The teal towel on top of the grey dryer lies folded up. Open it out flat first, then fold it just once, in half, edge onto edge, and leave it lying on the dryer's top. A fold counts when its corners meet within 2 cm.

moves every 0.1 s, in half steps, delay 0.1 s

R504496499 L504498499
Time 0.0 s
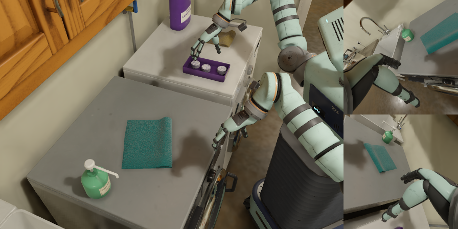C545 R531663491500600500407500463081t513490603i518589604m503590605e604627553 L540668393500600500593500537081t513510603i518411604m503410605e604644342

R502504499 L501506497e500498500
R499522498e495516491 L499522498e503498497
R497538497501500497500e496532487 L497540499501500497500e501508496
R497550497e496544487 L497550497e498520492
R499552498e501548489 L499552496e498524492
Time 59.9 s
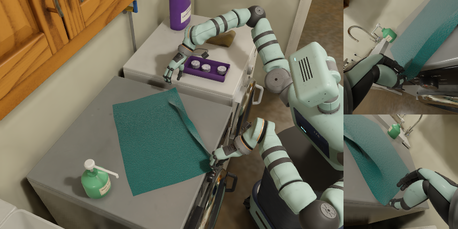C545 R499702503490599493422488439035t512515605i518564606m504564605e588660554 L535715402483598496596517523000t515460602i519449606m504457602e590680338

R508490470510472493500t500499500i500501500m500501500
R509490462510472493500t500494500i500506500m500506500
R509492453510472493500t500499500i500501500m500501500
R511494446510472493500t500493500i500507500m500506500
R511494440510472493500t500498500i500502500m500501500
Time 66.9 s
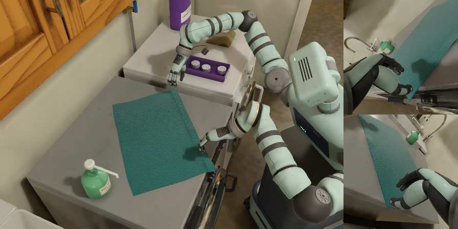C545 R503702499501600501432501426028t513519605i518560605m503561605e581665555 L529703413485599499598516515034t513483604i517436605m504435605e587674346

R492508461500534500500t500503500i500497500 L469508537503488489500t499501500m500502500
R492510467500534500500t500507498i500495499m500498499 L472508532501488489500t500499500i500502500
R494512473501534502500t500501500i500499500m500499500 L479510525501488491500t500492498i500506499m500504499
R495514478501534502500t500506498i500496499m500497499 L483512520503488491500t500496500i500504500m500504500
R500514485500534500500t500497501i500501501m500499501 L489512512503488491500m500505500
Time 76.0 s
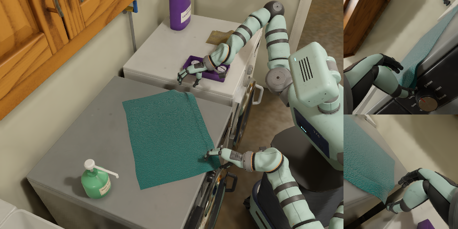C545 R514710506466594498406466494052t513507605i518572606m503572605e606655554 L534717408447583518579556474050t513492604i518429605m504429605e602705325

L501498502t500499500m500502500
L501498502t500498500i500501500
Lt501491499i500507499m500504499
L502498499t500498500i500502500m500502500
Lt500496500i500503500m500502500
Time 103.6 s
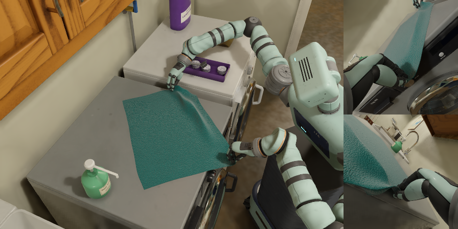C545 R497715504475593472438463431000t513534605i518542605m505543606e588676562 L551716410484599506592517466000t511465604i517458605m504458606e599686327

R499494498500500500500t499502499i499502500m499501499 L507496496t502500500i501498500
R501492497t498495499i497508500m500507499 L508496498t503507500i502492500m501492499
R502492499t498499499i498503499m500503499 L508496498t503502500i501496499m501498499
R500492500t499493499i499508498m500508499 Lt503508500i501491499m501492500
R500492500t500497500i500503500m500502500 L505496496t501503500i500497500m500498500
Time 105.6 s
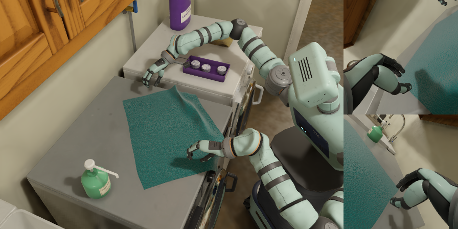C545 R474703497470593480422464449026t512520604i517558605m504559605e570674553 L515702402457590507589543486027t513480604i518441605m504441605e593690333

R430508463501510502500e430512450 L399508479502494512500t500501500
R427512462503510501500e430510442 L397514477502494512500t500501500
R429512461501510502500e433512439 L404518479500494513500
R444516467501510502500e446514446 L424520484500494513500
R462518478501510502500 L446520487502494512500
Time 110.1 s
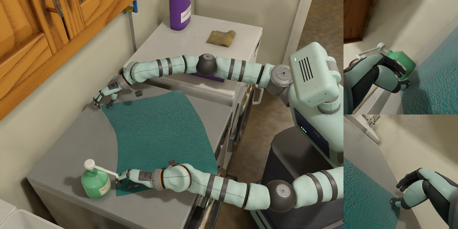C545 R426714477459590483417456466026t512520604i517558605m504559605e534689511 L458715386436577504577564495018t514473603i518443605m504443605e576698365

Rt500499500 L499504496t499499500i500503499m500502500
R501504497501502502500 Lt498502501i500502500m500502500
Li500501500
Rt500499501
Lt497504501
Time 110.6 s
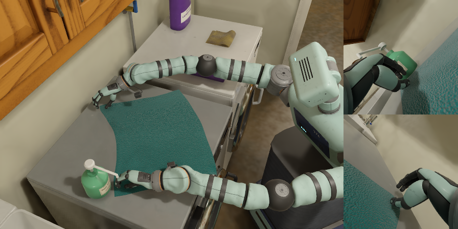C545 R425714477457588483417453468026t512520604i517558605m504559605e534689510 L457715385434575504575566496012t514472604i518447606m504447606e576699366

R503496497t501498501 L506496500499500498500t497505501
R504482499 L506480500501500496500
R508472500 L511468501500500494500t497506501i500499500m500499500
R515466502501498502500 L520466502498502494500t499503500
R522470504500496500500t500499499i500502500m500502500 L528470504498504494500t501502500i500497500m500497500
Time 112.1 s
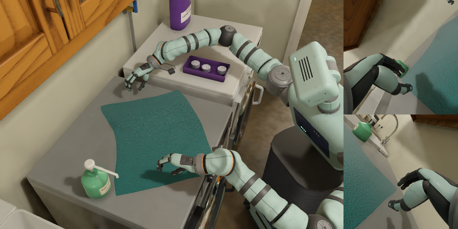C545 R461703493461589475426454451041t512513604i517566605m504566605e559677547 L496703392449585510584552483033t513483605i518438606m504438606e591692335

R580498528501484497500 L576498514500512494500t500505500i500496500m500495500
R579500526499484498500t500497500i500503500m500504500 L571500514501512496500t500503500m500497500
R579500524499486498500t500497500 L570502516501512496500t500505500i500495500m500495500e526492475
R578502522499486498500t500496500i500503500m500503500 L570506516498512494500t500502500i500497500m500498500
R578504522499484498500 L570506516498512494500t500505500i500495500m500495500
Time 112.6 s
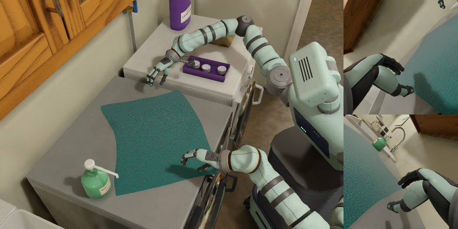C545 R483704501465589470433454441048t512509604i517570605m504570605e578672557 L516704397454587514583549474043t513488605i518433606m504432606e600690326

R578504522500484500500t500496500i500504500m500503500e555512521 L568506517501514496500t500503500i500497500m500498500
R578506522500484500500i500503500e555526523 L568510517501514496500t500506500i500495500m500495500
R564506516499488498500e543524516 L555508515501510496500
R533502506e516512505 L527502506
R509500501502496499500 L506500500
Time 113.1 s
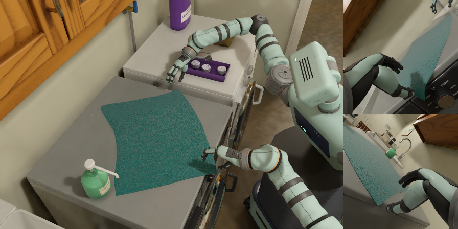C545 R502706506469589466440454434056t512505604i518574605m503573605e595675563 L533706401458589518582546465055t512494605i518427606m504427606e607689321

R500498500502498499500
L502498499
hold
hold
R503514495 L505520496503500510500t500502500i500498500m500498500
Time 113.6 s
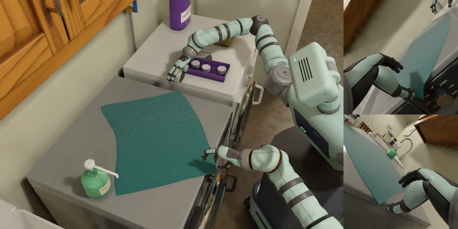C545 R502706507470589466441455433056t512505604i518574605m503573605e596675563 L533706401459589518582545465056t512495605i518427606m504426606e607689321

R499532490e484516503 L506542492507500517500i500497500m500497500
R498534488e482522503 L504546492510500518500
R499530490e484518501 L503540497507500517500
R500526492e485512498 L501532502504500511500
R500520492e485508498 L495526504502500508500
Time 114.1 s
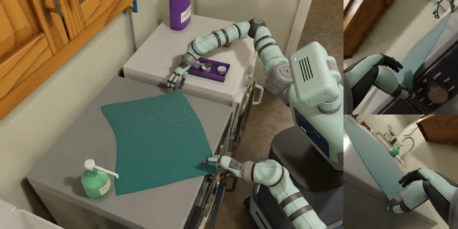C545 R501715504470589466441455433056t512505604i518574605m503573605e594679564 L533717400447582523575558468060t512497605i518424606m503424606e610702318

R499510490e485506498 L489516505
R498502486e482502497 L487506506
R495498485 L485502507
R495496485t500503500i500497500m500498500 L483498507i500501500m500503500
R500492492t501505500i500496500 L492492502i499500500m500501500
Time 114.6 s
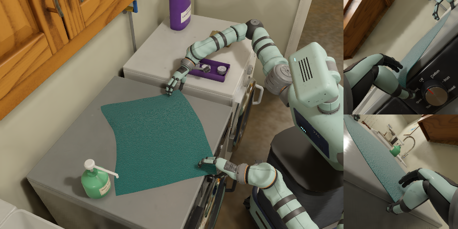C545 R499718501470589466441455433056t512505604i518574605m503573605e591680563 L529721402445580524573560468061t512497605i518424606m503424606e608708320

R504484499t500503500i500497500 L504484499t501495500i499503500m500502499
R507482502 L510480497t500498500i500503500m500504500
R508484504t500506500i500495500m500497500 L510480497t500498500i500503500m500505500
R507484502t500502500i500497500m500498500 L507482496t500498499i500503499m500505500
R505484503t500505500i500495500m500495500 L507482496t500495500i500504500m500505500
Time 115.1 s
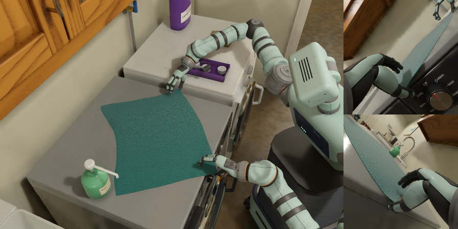C545 R500715501470589466441455433047t513510604i517569605m504571605e592680563 L529717402445580524573560468054t513494605i518427606m504429605e608706320

R504488501t500504500i500495500m500495500 L508482498t500497500i500504500m500505500
L506484498t500496500i500505500m500505500
R505496496t500504500i500495500m500495500 L504490499499500498500t500496500i500505500m500505500
Rt500504500i500495500m500495500 L504496499499500496500t500494500i500505500m500505500
R503498497t500504500 L502498499498500494500t500496500i500505500m500505500
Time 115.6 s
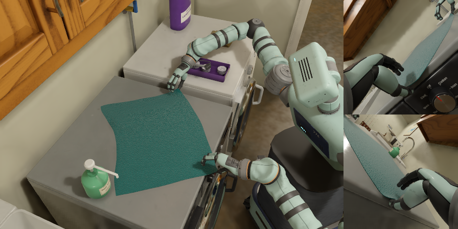C545 R501714501470589466441455433035t513515604i517562605m504564605e592680563 L530714402446581523574559468041t513489605i518434605m504436605e608703320

Rt500504500i500495500m500495500 L502496499498500494500t500494500i500505500m500505500
R504498499t500504500i500496500m500496500 L504498499498500494500i500505500m500504500
R504500499t500504500i500496500m500496500 L504500499498500494500t500493500i500505500m500505500
R504500501t500504500i500495500m500495500 L504500499497500497500i500505500m500504500
R507498502t500507500 L505500496497500497500t500495500i500505500m500505500
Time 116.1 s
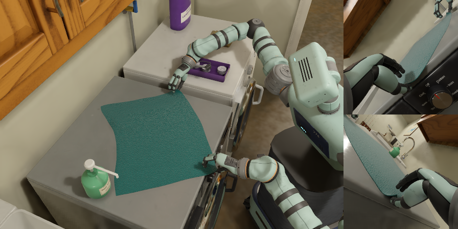C545 R501714501470589466441455433023t513521605i517556605m504558605e593680563 L530715402450584522577554467027t513481605i518441605m504443605e607700320

R507498502t500504500i500495500m500496500 L508500498498500494500t500495500i500505500m500504500
R507498502t500504500i500495500m500495500 L508500498498500494500t500495500i500505500m500505500
R505498503t500504500i500495500 L506500498498500494500t500495500i500505500m500505500
R505500503t500505500i500495500m500495500 L506500498498500494500t500494500i500505500m500505500
R505498503t500505500i500495500m500495500 L506500498t500494500i500506500m500505500
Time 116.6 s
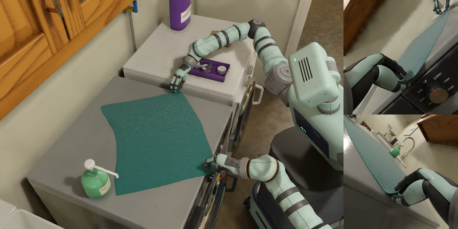C545 R502715502470589466441455433010t513527605i517549605m504551605e594680564 L531716401455587520580550466013t513474605i518448605m504450605e607698320

R504496501t500505500i500495500m500495500 L505500496t500494500i500506500m500505500
Rt500505500i500495500m500495500 Lt500494500i500506500m500505500
Rt500505500i500494499m500495500 L504498499t500494499i500507499m500506499
Rt500500499i500494498m500495500 Lt500493500i500503499m500506500
Rt500500499m500495500 L504500499t499492499m500506499
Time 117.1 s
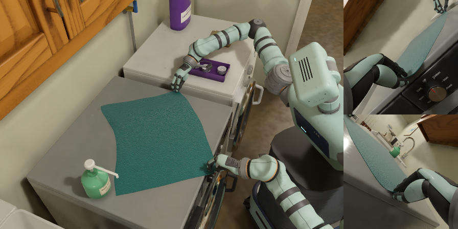C545 R502715503470589466441455433000t513531605i518543606m504545606e594680564 L532716401455587520580549465002t513469605i518451607m504457606e608697320

Rm500494499 Lt500492499
Rt500509498m500498499 Lt500491497i500507498m500503498
Rt501517495i499494497m500497497 Lt501484494i499512496m500505497
Rt502524491i499490495m500495496 Lt502478490i498516494m501508495
Rt502523491i499488495 Lt502477490i498516494
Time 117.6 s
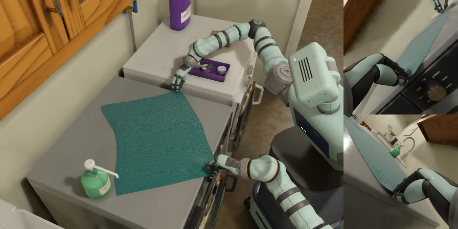C545 R502715502470589466441455433000t513531605i518541605m503542605e594680564 L532716401455587520580549465000t513466606i518454606m503459606e608698320

Rt501519493i499490496m501496498
R502494499t501512496i500493498m501498499 L501496497
R502482499t502513496i502492497 L501484497e500484500
R501468497 L502468499i501516493
R504460499t501513495i499491496m500498499 L504460499
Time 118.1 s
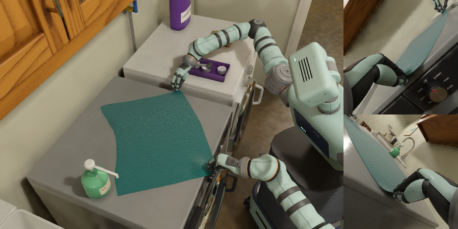C545 R502713502470589466441455433000t513533605i518542606m504540604e594680564 L532714401455587520580549465000t513465605i515454606m504460605e608696320

R504462499t501513495 L504462499
R502476499i498490496 L504476499i496513494
R502490499 L502490499
Rt502513495i499489496
hold
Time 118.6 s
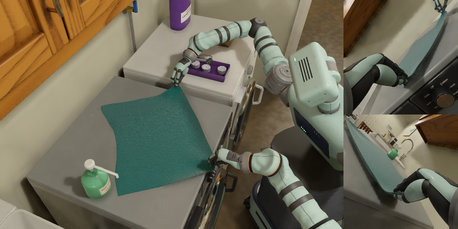C545 R502707503470589466441455433000t512535604i517543606m503539604e595679564 L532708401455587520580549465000t512464605i516456606m504459605e608691320

Ri499489495m500498499
Rt502515494i499488495 Li501514494
hold
hold
Rt502515494m501497499
hold
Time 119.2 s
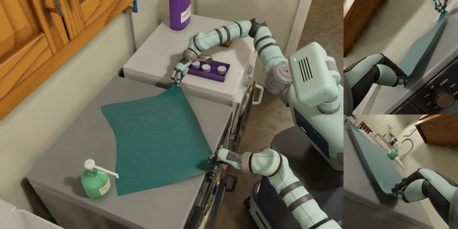C545 R502707502470589466441455433000t513536604i523541605m503539603e595679564 L532708401455587520580549465000t512464605i515456606m504459605e608691320

Rt502515494
Rt502516494
Rt502516493i494489495
Rm500497498
Rt502517493i493488495
Rm500496498
Rt502517492
Rt502518492i493488494
Rt502519492
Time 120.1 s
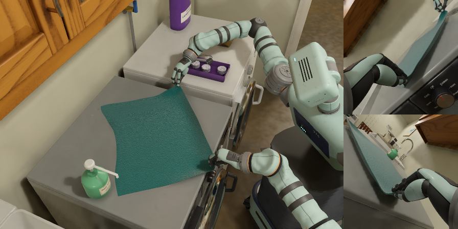C545 R502707502470589466441455433000t513536604i523541605m504538604e595679564 L532708401455587520580549465000t512464605i515456606m504459605e608691320

hold
Ri494487494
R504492499m500496498 L504494501497500499500
R508474506503504497500 L513474507496496495500
R510456514508508493500i496485493 L521454514497494490500
R513450515508508491500 L525446520496492489500
R513452515508508491500 L525448520494492487500
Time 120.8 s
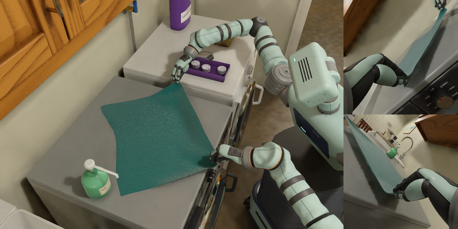C545 R503703504471591470438458434000t511538604i519543606m504538604e596677563 L534704402459589517583545467000t512464605i515456606m504459605e606686321

R511454515508508493500 L524452518494492487500
R510456514508508493500 L526454517495492489500
R512458513506508494500 L526456517497490490500
R512458513506508494500i497483492 L524458518497490490500
R512460513506508494500e491496499 L524462518497490490500
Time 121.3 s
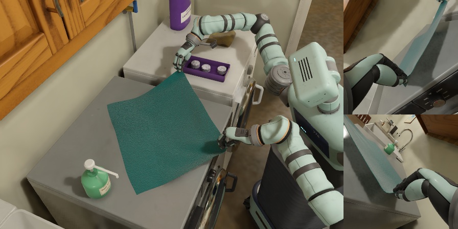C545 R506691508476595478430468436000t511538604i519543606m503538604e597673563 L541691408468594510590534473000t512464605i515455606m504459605e603671328

R512464513505508494500 L524464518497492490500
R510466514505508494500 L524466516497492490500
R505470511506508494500 L517472514498490492500
R481482500505514494500 L488484502500484494500
R454496487503522495500 L457494488500476494500
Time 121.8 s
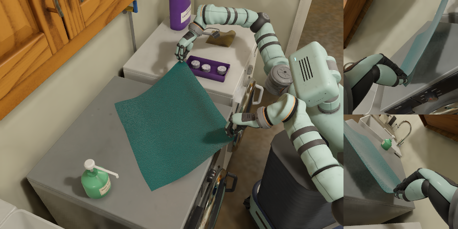C545 R508682512480597485423475441000t511538604i518543606m503538604e596671562 L546683413476597505595525480000t512464605i515455606m504459605e603659335

R442502480503524497500 L442502480499474496500
R442502480503524497500 L440504481499474496500
R444500482501526497500 L442502480499474496500
R444498482502526499500 L442500480499474498500
R444498482504524499500 L442500482499474498500
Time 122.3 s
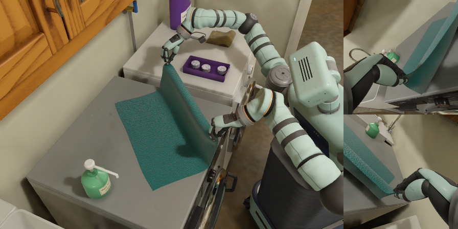C545 R493683508483598491411481459000t511538604i518543606m503538604e581670557 L531683408481598500598519503000t513464605i515454606m504460605e597657343

R449500482503522497500 L446502481499476498500
R469500489502514499500 L467502487499484498500
R492496496501506502500
hold
hold
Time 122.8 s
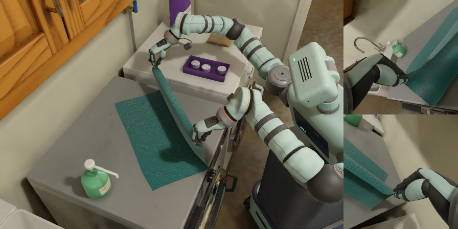C545 R481684505484599495405483474000t511538604i518543606m503538604e568672552 L520684405484599497597517520000t514464605i515454606m504460605e593657350

hold
hold
hold
hold
hold
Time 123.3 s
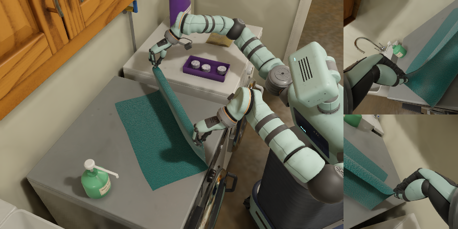C545 R482684505483599495405483474000t511538604i518543606m503538604e568672552 L520684405483599496597517520000t514464605i515453606m504460605e593657350

hold
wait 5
R474508483500504500500 L480508483500494500500
R444522467500508500500 L455520470502488499500
R433528460502510499500 L447530464501486497500
R438526463501510502500 L450528465499484498500
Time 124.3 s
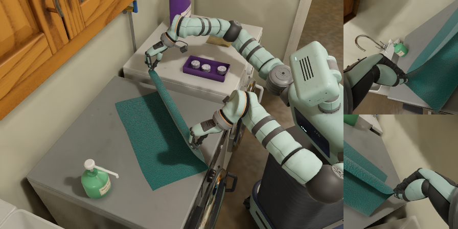C545 R476686501484599495404483476000t511538604i518543606m504538604e562674548 L515686402484599496596517524000t514464605i515453606m504460605e591659350

R444524467501510504500e448512453 L455524470499484498500
R449526472501510502500 L458526473500486500500
R450526474501510502500 L459530475500486500500
R449528476501512502500 L457530478500486500500
R451532477501512502500 L456532478500488500500
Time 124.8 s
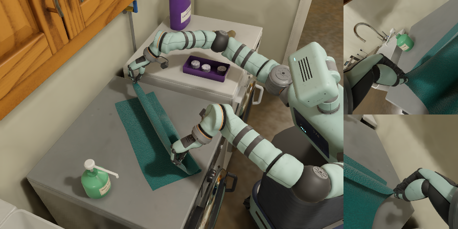C545 R459695493484599497402483485000t511538604i518543606m504538604e549678536 L502695394487599495592514537000t514464605i515453606m504460605e585665355

R454532481500510500500 L458534479500490500500
R457532482500510500500 L462534480500490500500
R461532483503510501500 L465534481500490500500
R471530486503510501500 L471532486500490500500
R477526488500508500500 L477528488500492500500
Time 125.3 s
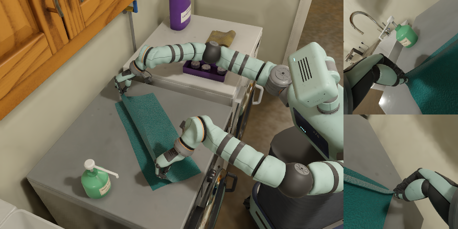C545 R445705487484599499401484495000t511538604i518542606m503538604e540683523 L489706388489599494587512547000t514464605i514453606m504460605e580673363

R482522491500506500500 L484524490500494500500
R487522493 L489522493
R492520496501502502500 L492520494501498502500
R495516497501502502500 L496516495
R499508498 L499512498
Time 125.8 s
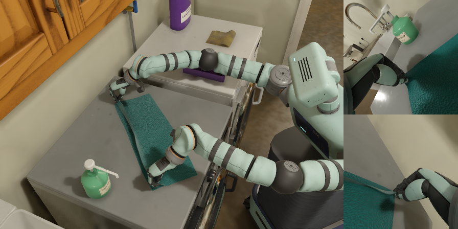C545 R440713485485599500401485500000t511538604i518542605m503538604e536686517 L484713386490599494585512551000t515464605i514453606m504460605e577678368

Ri498485493
hold
hold
hold
R501502497
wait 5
R497502497 L501504496
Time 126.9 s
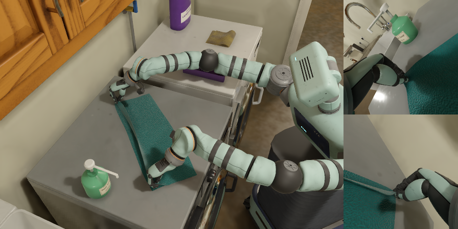C545 R440714485484599500401484501000t511538604i519541605m504538604e536687516 L484714386489599494585512551000t515464605i514453606m504460605e577679369

R494504495 L499504496
R494504494 L499506496
R494506495 L499506496
R492504496501500502500t503512495i498490496m500499499 L496506495498498501500t499486494i502513495m500503498
R492502496t502504498i499497498m500503500 L494504494t498495498i503508497m500499499
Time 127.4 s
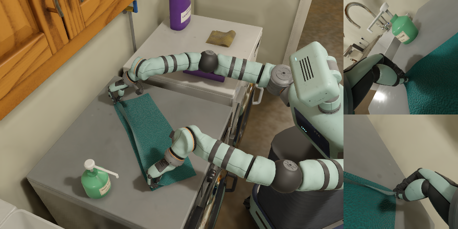C545 R438714484484599500401484501000t511538604i519541605m504538604e535687514 L483714386489599494585512551000t515463605i514453606m504460605e577680370

R493502498499500504500t502492500i499508500m500510501 L494504494497500503500t497507500i502499499m499490501
R493502498500500506500t502498501i499503500m500504501 L494502495497500505500t496503500i502503499m499496500
R495500497t503492501i499508499m500508501 L496498495497500505500t495509500i501499498m499491499
R497494499499500504500m500503501 L498494494t496505500i501501499m500497499
R497492499500500506500t503489500i499510498m500508500 L498494494497500503500t497510499i500494498m500491498
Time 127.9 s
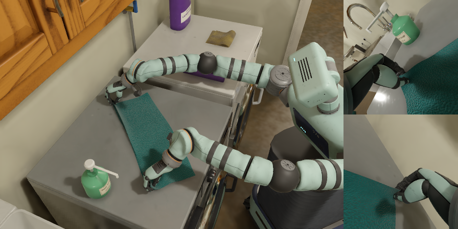C545 R435715484481598500402481501001t511533605i518547606m503545605e535688513 L481715385487599492584516552003t514468605i518453606m503452606e576680370

R497492499500500506500t502495500i500505499m500502500 L499494498497500505500t498506499i500497500m500497500
R497494499499500504500t501493499i500506500m500507500 L499494496t500508499i499492500m500494500
R499494498501500504500t499498500i501502501m500504500 L498496494499500503500t501502500i500495501m500498501
R499494496502500506500t499494500i500506501m500509500 L499496496497500505500t501505501i500492501m500494501
R497494497500500506500t499498500i500502501m500504500 L501496496t501502500i500496500m500497500
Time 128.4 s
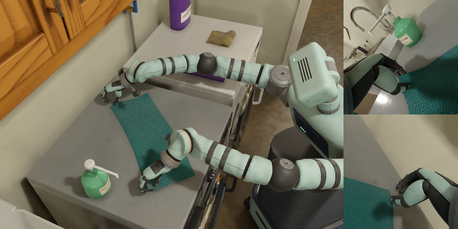C545 R433714484477597500403477501019t514523604i517556604m503553605e535688512 L479714383484598490584519551020t512478604i518446605m503445605e576680372

R497494499499500504500t499494500i500506501m500508500 L501496496499500503500t501505500i500493500m500494500
R499494498501500504500i500504500m500505500 L499496496499500503500
L501496497499500503500
R503496497t500498500
Ri500501500
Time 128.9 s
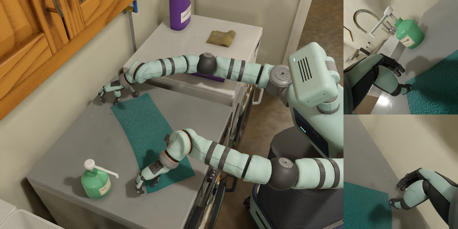C545 R432713483473596501404473501032t512517605i518562605m503562605e535688512 L477713383481598488583522551032t513483604i518438605m503438605e576681372

hold
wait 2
R506498500 L508498498
L510498499
R506496498
hold
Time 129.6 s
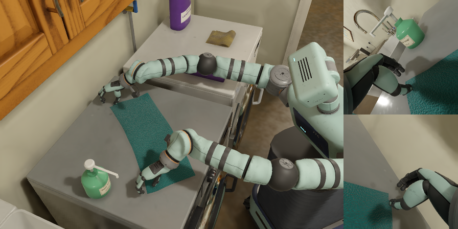C545 R432713483473596501404473501033t512516605i518562605m503562605e535688512 L478713383481597488583522551033t513483604i518437605m503438605e576680372

R506496498
hold
R502492493499500504500t500502500 L503492495497502505500
R499482482500500513500t501507499i500496500m500498500 L495484489493508513500t500495500i500504500m500502500
R492482473501500516500t500502500i500498500 L488484481491510518500t500498500i500502500
R487492471499500517500t500503500i500495500m500495500 L481494479489512520500t500496500i500505500m500505500e501506489
